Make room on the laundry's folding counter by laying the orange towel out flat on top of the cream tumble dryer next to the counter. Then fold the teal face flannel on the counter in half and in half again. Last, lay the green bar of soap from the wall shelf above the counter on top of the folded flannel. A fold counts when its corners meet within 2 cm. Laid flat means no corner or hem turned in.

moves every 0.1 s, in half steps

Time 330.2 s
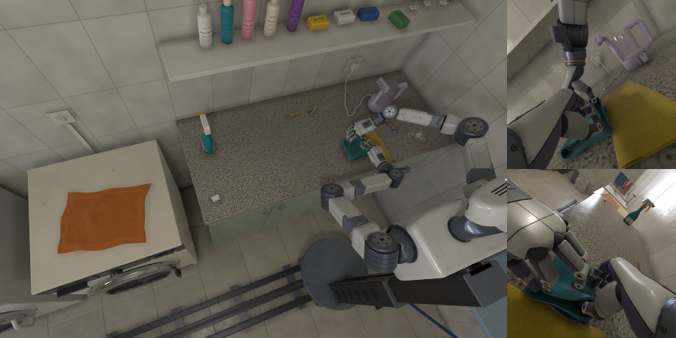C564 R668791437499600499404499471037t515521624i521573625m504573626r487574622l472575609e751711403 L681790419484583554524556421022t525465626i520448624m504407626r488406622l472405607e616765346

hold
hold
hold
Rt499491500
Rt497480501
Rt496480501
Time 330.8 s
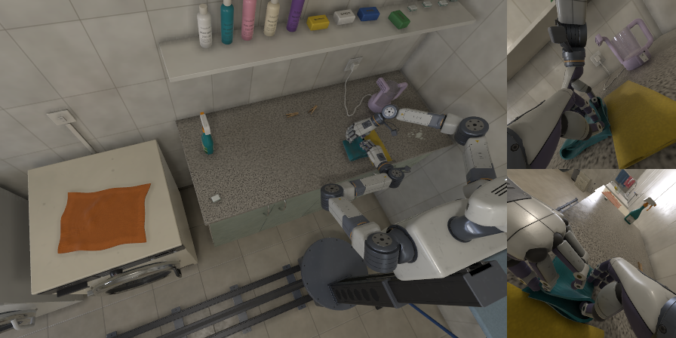C564 R669791437500600500404500471044t514514625i521573625m504573626r487574622l472575609e751711403 L681790419484583554524556421022t525465626i520448624m504407626r488406622l472405607e616765346

Rt496481500
R500500500t497482497
Rt497481495
Rt497483494
hold
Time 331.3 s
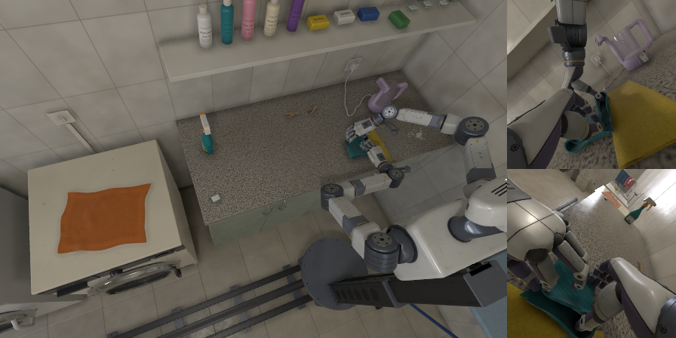C564 R669791437500600500404500471068t510490623i521572625m504573626r487574622l472575609e751711403 L681790419484583554524556421022t525465626i520448624m504407626r488406622l472405607e616765346

hold
Rt499497499
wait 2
Rt499498499
R500502500
R500504500
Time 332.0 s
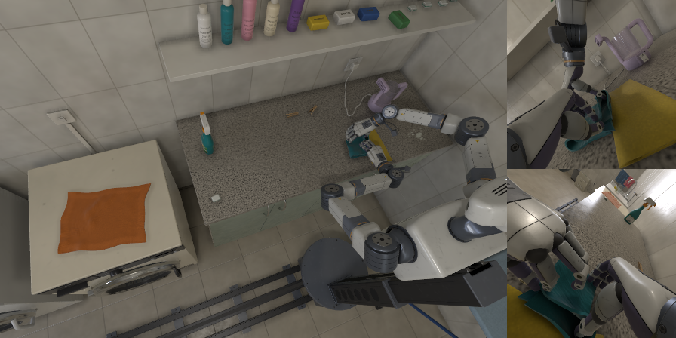C564 R669791437500600500404500471075t510483620i521573625m504573626r487574622l472575609e751711403 L681790419484583554524556421022t525465626i520448624m504407626r488406622l472405607e616765346

R500506500
R500506500
R500504500501500496500 L500498500
R498502500501500492500 L504496501
R496498499504498484500 L506494503
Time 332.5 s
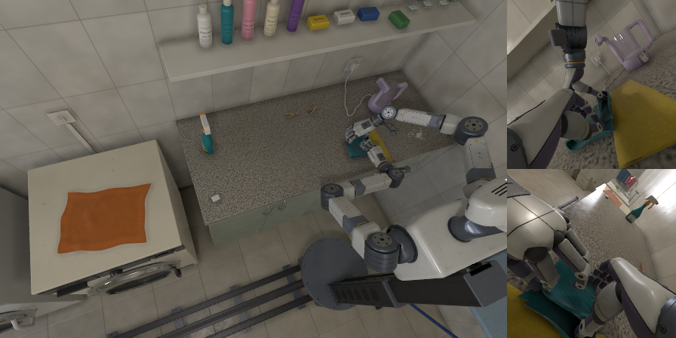C564 R669792437502600501404502471075t510483620i521573625m504573626r487574622l472575609e750711403 L682789419484583554524556421022t525465626i520448624m504407626r488406622l472405607e616765346

R494496497507498477500 L507494505
R494494497510500471500 L507496505
R492494497510500469500 L509498505
R492494499508500469500 L508500503
R494494499508500471500 L508500503
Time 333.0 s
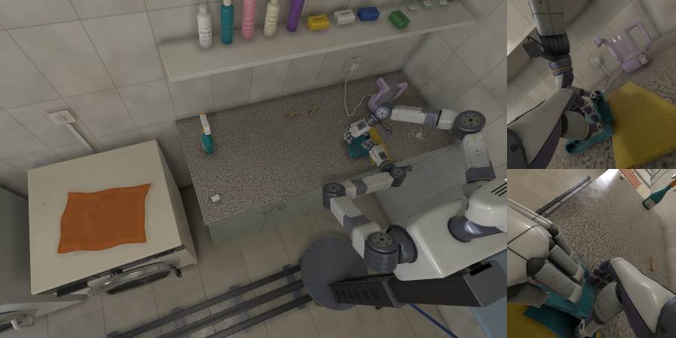C564 R668790436524597507407525472075t510483620i521573625m504573626r487574622l472575609e740702404 L684789420484583554524556421022t525465626i520448624m504407626r488406622l472405607e618765347

R494494499507500475500
R496496499507500481500
R496496499506500487500e480494499
hold
hold
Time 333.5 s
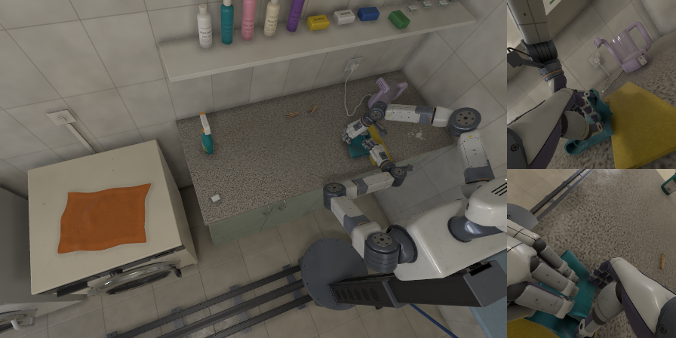C564 R667789436538592512412539474075t510482620i521573625m504573626r487574622l472575609e732698404 L684789420484583554524556421022t525465626i520448624m504407626r488406622l472405607e619765347

hold
hold
Rt499503501
Rt500506503
hold
hold
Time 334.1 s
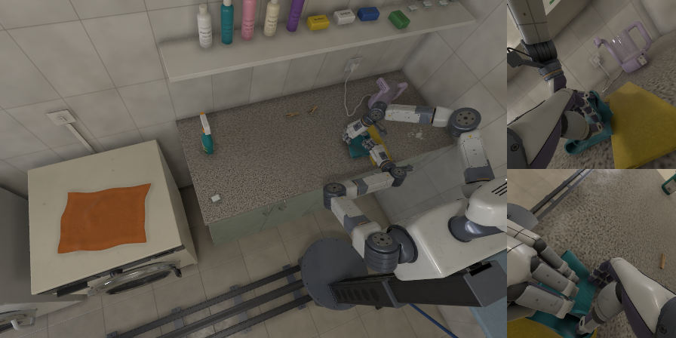C564 R668789436538592512412539474070t510487622i521573625m504573626r487574622l472575609e732698404 L684789420484583554524556421022t525465626i520448624m504407626r488406622l472405607e619765347

hold
hold
Rt499500500
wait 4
R500502500
hold
hold
hold
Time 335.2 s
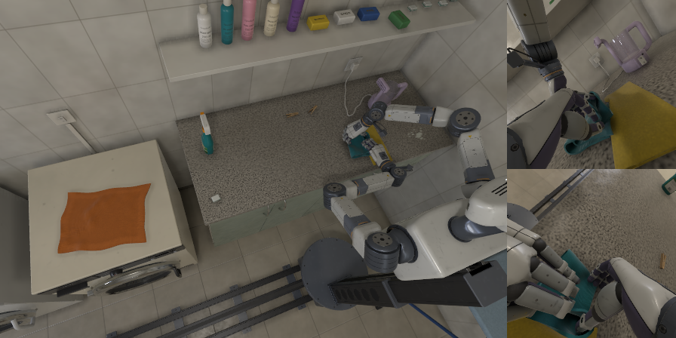C564 R668790436538592512412539474069t510489623i521573625m504573626r487574622l472575609e732699404 L684789420484583554524556421022t525465626i520448624m504407626r488406622l472405607e619765347

R498496498497500506500
R498492498494500513500
R500488500494500517500
R502488500494500517500
R500486500495500520500
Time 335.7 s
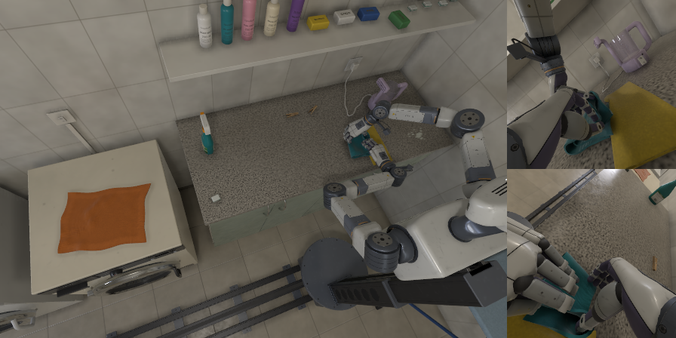C564 R667787436527596508408529472069t510489623i521573625m504573626r487574622l472575609e737700404 L684789420484583554524556421022t525465626i520448624m504407626r488406622l472405607e619765347

R500488498493500519500
R500488500493500519500
R502488500494500517500
R502486502496500518500 Li500504498
R502486500496500518500
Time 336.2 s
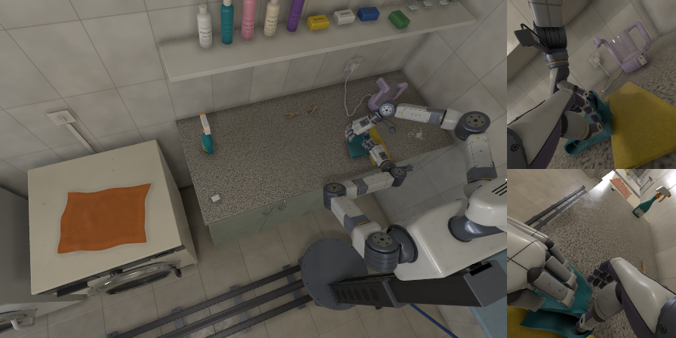C564 R666784436512599504405513471069t510489623i521573625m504573626r487574622l472575609e745703403 L684789420484583554524556421022t525465626i521448623m504407626r488406622l472405607e618765347

R500488498493500519500
R500486498493500519500
R502488500494500517500
R502488500494500517500
R502486500494500517500
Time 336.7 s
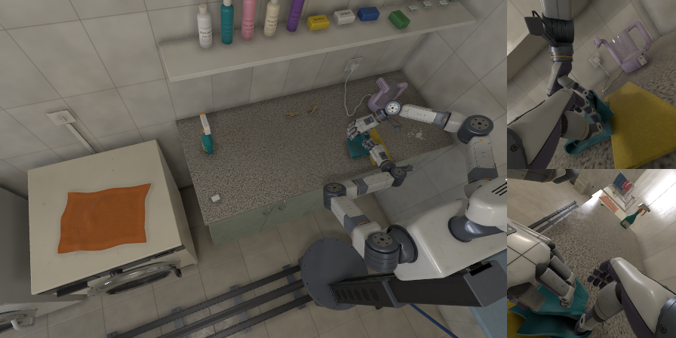C564 R666781435497600499404497471069t510489623i521573625m504573626r487574622l472575609e752708402 L684789420484583554524556421022t525465626i521449623m504407626r488406622l472405607e618765347

R502486500493500519500
R502486500495500520500
R502488500496500518500
R502486498494500517500
R502486500494500517500
